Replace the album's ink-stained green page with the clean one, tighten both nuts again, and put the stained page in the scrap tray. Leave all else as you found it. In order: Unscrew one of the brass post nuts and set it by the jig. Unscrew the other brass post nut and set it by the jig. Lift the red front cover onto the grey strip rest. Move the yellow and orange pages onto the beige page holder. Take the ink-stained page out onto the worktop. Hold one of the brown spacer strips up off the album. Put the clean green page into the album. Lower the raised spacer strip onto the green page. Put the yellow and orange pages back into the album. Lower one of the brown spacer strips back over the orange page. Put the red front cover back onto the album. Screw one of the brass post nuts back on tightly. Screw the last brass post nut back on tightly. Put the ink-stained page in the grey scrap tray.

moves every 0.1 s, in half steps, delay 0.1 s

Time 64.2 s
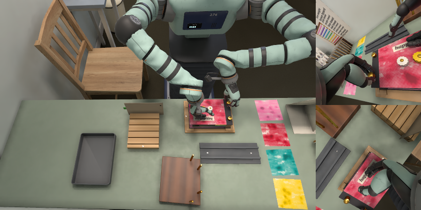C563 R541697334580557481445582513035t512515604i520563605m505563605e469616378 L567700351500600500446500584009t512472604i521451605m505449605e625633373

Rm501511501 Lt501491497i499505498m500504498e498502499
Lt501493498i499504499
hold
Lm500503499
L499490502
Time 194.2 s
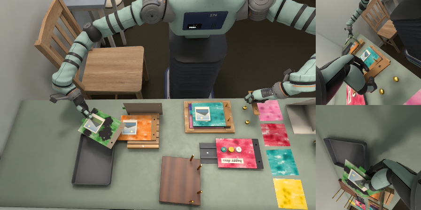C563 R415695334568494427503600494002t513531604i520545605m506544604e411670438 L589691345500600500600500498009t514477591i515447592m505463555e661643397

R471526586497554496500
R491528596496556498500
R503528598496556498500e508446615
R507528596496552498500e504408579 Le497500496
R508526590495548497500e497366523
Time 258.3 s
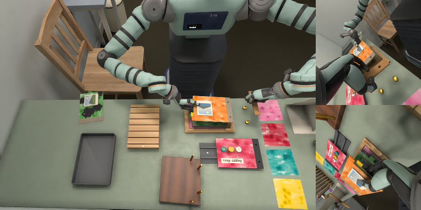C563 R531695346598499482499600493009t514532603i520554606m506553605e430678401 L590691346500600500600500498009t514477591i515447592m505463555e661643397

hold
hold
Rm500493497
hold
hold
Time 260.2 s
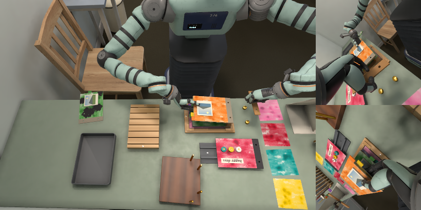C563 R531696346599500483499600492009t514532603i520554605m506553605e431678401 L590691346500600500600500498009t514477591i515447592m505463555e661643397

R499496502500498500500
hold
hold
hold
hold
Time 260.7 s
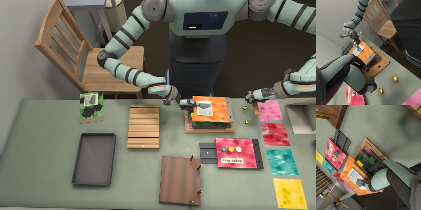C563 R531695346599500485499600492009t514532603i520554605m506553605e431678401 L590691346500600500600500498009t515477591i515447592m505463555e661643397

hold
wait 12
R501500503
R501504503t501513494
R499506502497502501500
R499506502
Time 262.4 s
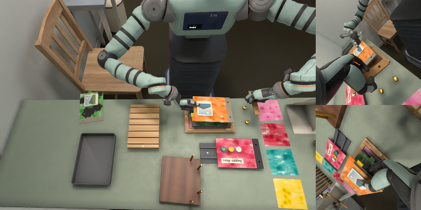C563 R531696346599500485499600492009t515532603i520554605m506553605e431678401 L590691346500600500600500498009t515477591i515447592m505463555e661643397

R501506503499500502500
R501504503500500504500
R502502501501500507500
R502502501501500507500
R501500503500500504500t501513495
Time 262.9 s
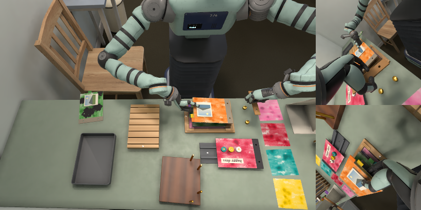C563 R532699346599503484495600491008t515532602i520554606m506553605e431678400 L590691346500600500600500498009t515477591i515447592m505463555e661643397

Rm499493497
hold
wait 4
Lt499498499
hold
hold
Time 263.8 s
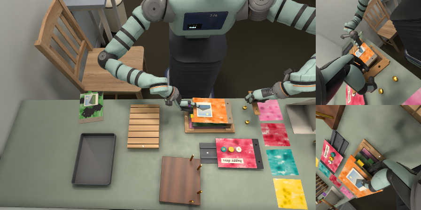C563 R532699346599505484493599491008t515533602i520554606m505553605e431678400 L590691346500600500600500498009t515477591i515447592m505463555e661643397

hold
hold
hold
hold
hold
hold
hold
hold
hold
hold
R498496504
hold
hold
hold
Rt500512495
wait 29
Lt500497498i501504499
hold
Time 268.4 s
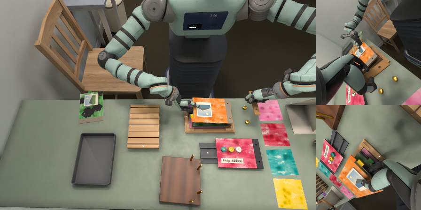C563 R531699346599505484493599491008t515533602i520554606m505553605e431678400 L590691346500600500600500498010t514477591i515447592m505463555e661643397

hold
hold
hold
hold
hold
hold
hold
hold
hold
hold
hold
hold
Rt500512495
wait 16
R499496502501500503500t500511496m500493497
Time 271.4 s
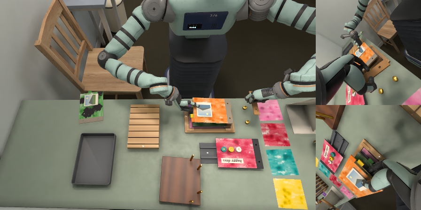C563 R531699346599505484493599491008t514533602i520554606m505553605e431678400 L590691346500600500600500498009t514477591i515447592m505463555e661643397

R501494503505500507500t500505498i499497499m500497499
R505490503510502512500t500499500i500501500m499500500
R508486502514502516500m500501500e507406456
R506486496516500517500e509358448
R496490482511498519500t500499500i500501500m500501500e517400462
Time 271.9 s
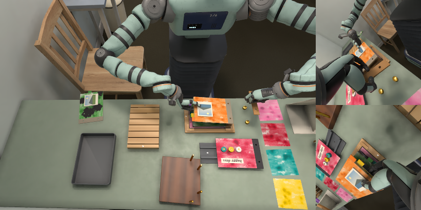C563 R533698346597516484483599500011t514531603i520555606m505554605e432667395 L589691346500600500600500498009t514477591i515447592m505463555e661643397

R492496471506496519500e526460471
R491500466504490518500t500491501i500507500m500507500
R491500461502486519500t499494501i500503500m500504500
R486502461502486519500t499489502i500507500m500508500
R484504465502486519500t499486501i500509500m500510500 L497496501
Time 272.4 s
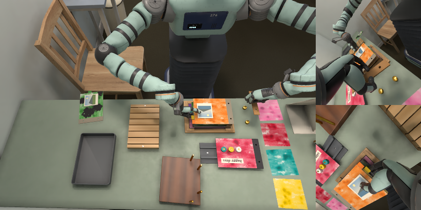C563 R530699337594534493466594503023t514525604i520560606m505560605e439653386 L589691346500600500600500498009t514477591i515447592m505463555e661643397

R485510481499490515500t499485501i500511500m500511500 L483498498501500498500
R487516495499498511500m500509500 L466502496502498496500
R479514498m500504500 L449506494503498495500
R472506497499500502500i500502500 L438508490505498494500t501498499i500505498
R471488496 L438510490505498494500
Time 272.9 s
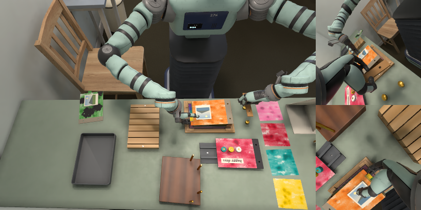C563 R525703333590543498457590501050t513509605i520571606m505572606e442652384 L581692344503600502600497499009t514477591i515447592m505463555e657644392

R473468500m500499500 L446512492503498495500
R480464503t500499500 L454514499
R488470505 L461516502
R496482503 L470516502500500500500
L479512502
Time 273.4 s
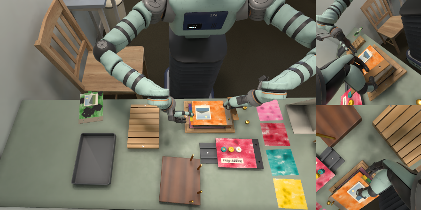C563 R520696333590543498457590501051t513508605i520571606m505571606e438649386 L568697342506600505600494500009t515477591i515447592m505463555e647646382

L487506503
hold
hold
hold
L502500501505502503500
L502502501512502504500
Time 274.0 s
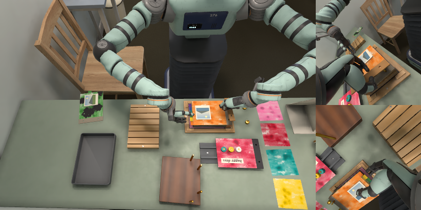C563 R520696332590543498457590501051t513508605i520571606m505571606e438648386 L566699343506600505600494500009t515477591i515447592m505463555e645648381

L502504501516504504500
L503506499516504504500
L502504501514504503500
L504502502512504504500
hold
